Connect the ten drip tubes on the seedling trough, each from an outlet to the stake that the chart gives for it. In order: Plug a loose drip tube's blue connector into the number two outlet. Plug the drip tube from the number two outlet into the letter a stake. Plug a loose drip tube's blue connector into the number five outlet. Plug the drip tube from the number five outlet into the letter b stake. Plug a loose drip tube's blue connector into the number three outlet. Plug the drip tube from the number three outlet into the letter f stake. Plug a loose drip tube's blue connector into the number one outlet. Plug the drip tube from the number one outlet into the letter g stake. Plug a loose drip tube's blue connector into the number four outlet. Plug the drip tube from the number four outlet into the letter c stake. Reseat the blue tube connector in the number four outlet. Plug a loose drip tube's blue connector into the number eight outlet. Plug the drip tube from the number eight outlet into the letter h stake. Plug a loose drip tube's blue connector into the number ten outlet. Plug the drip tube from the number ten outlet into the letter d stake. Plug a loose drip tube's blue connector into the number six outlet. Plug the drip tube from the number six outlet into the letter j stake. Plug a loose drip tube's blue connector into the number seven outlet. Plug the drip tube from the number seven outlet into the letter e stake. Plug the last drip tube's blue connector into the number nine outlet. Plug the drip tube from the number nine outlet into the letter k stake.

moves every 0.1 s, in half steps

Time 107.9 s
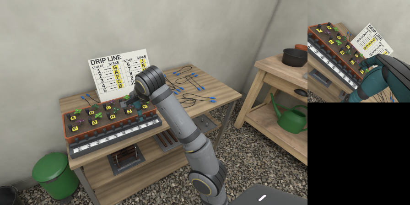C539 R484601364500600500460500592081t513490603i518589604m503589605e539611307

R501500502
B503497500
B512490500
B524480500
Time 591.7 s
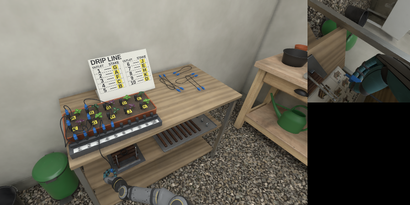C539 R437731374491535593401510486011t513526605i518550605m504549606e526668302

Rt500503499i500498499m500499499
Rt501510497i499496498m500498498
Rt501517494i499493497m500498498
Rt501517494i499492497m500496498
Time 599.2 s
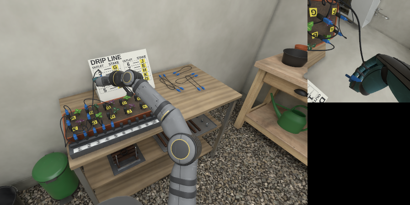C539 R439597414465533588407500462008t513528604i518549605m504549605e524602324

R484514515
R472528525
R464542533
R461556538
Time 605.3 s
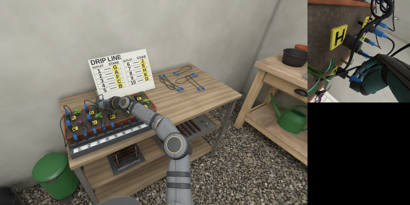C539 R430639426466536587407501463008t512529604i518549605m504549605e522620337

R500506500
hold
hold
hold
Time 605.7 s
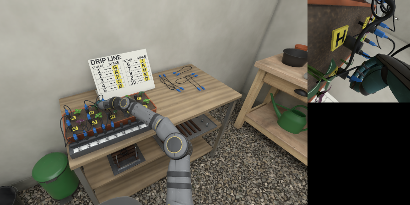C539 R430640426466536587407501463008t512529604i518549605m503549605e522620337

hold
hold
Rt503518493i499488496m500493498
R502506499t503520492i499487495m500493497
hold
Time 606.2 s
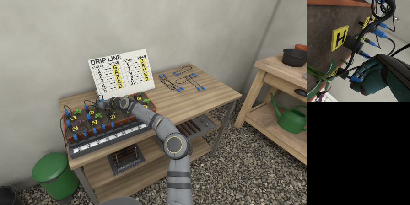C539 R430640426466536587407501463007t512529604i518549605m503549605e522620337

R502508499m501492497
Rt503520492
R502508499
R502510499
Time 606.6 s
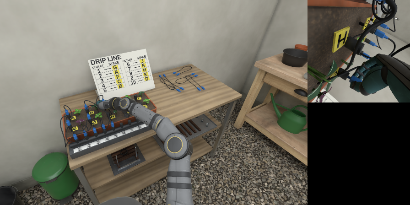C539 R430640426466536587407500463007t511529604i517549605m504549605e522620337

R501512498
R501514498
R502514499
R502514501
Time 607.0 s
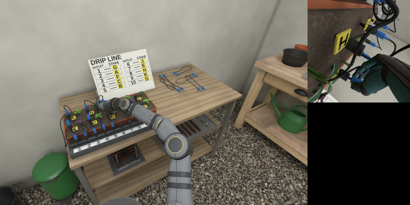C539 R430641425466536587407500463007t510529604i517549605m504549605e523620337

R502514501
R502516501
hold
R502516501
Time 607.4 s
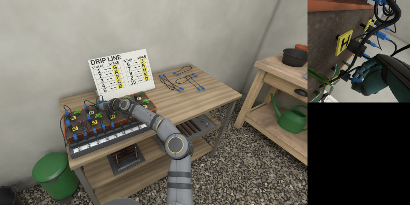C539 R430641425465536587407500463007t508529603i517549605m504549606e523620337

R501518502
R501518502
R501520502
R501520502
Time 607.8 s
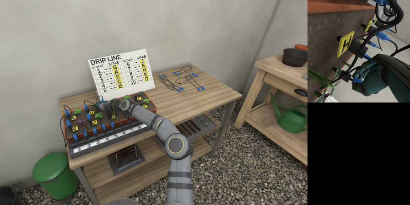C539 R430642425465535587407500463007t506529603i517549605m504550606e523621337

R501520502
R501516502
R501516502
hold
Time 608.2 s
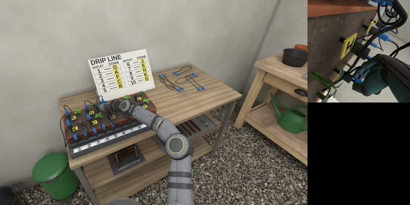C539 R431643425466535587407500463006t506529603i517547605m504550606e523621337

hold
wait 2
R501508502
R501504502t508519493
R501502502t508514496i500493497m500494497
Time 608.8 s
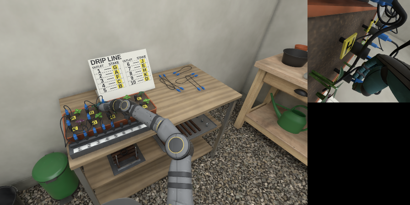C539 R431643425465536587407500463007t506529603i517547605m504550606e523621337

Rt507503500i500501500m500500499
Rt506496501i500506500m500504499
Rt505495501i500507501m500505500
Rt504495501i500507501m500504500
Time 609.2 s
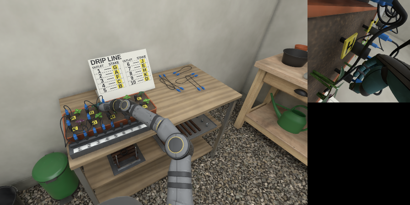C539 R431643425466536587407500463015t512525604i517553605m504554605e523621337

Rt502497500m500502500
Rt500499500i501503500
hold
Rt499501500i501501500
Ri500499500
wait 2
R500492500i500499500
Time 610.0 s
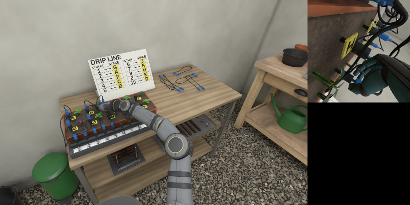C539 R431643425466536587407501463018t513524605i518555605m504555605e523621337

R501484502
R501476502
R501474502
R501478502
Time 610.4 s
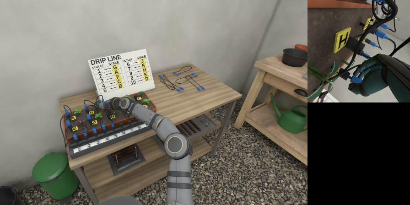C539 R431640426466536587407501463018t513524605i518555605m504555605e522620337

hold
hold
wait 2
R500500500
Rt500504500i500496500m500496500
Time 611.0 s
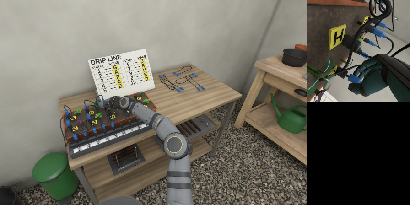C539 R431639426466536587407501463018t513524605i518555605m504555605e522619336

Rt500505500i500495500m500495500
Rt500505500i500495500m500495500
Rt500505500i500494500m500495500
Rt500505499i499497499m500498499
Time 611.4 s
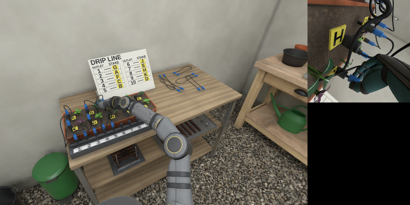C539 R430639426466536587407501463010t513528605i518550606m504551606e522619336

Rt501512496i499492497m500495498
Rt502519493i499488495m500493497
Rt502519493i499487495
hold
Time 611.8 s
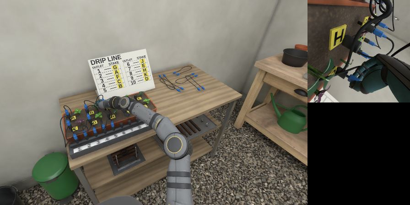C539 R430639426466536587407501463008t513529605i518549605m503550605e522619336

hold
hold
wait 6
R501498502495500497500
R501498502493500496500
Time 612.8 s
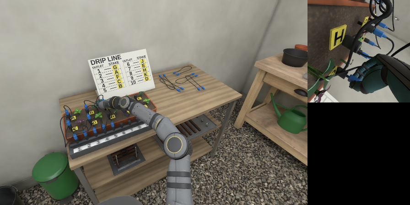C539 R431639426466537586407501463008t513529605i517549605m503549605e522619336

R499496502490500495500
R499496502490500495500
hold
hold
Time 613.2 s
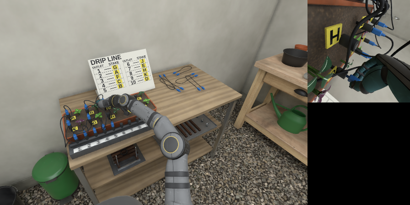C539 R430639426467542584407501463008t513529605i517549605m503549605e519618336

hold
hold
hold
hold
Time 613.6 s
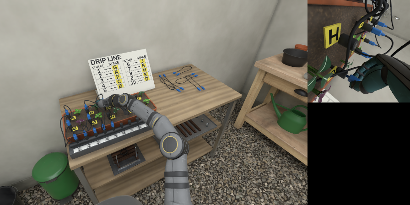C539 R430639426467543584407501463008t513529605i517549605m503549605e518618336

Rt503526489i500483493m501491496
Rt504530485i500480491m501489495
R502500499i498480491
R502502499t504530485
